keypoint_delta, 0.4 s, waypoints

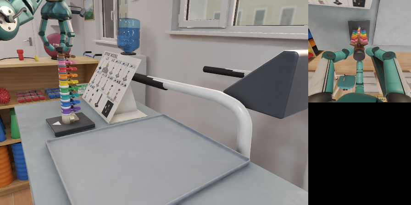R -334 58 778, 0 100 -1, 11 -1 -99, 38, tips 0 -28 153, 23 13 153, -23 13 153. Base. Camera 1231, 1 31 95, 100 -4 0

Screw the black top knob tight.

R500499499497500505504501497t500501499i501500500m498501500 B499500500
